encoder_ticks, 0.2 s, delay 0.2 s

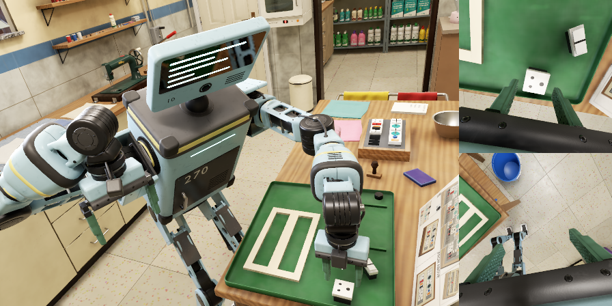R joints 163 68 -95 111 -60 116 -130, 380 -359 337, 0 0 -100, 0 -100 0, 110. L joints 120 -3 -95 46 93 -86 -15, 631 -2 70, 1 1 -100, 90 44 2, 58. Torso joints 366. Base. Camera 972 -484 757, -73 49 -48, 62 77 -16
3903,2819,965,3316,1361,3363,567,110,3416,2017,962,2571,3108,1070,1873,58,366,0,0,2048

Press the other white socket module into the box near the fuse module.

3903,2819,965,3316,1361,3363,567,110,3395,2005,959,2544,3098,1079,1865,58,366,0,0,2048
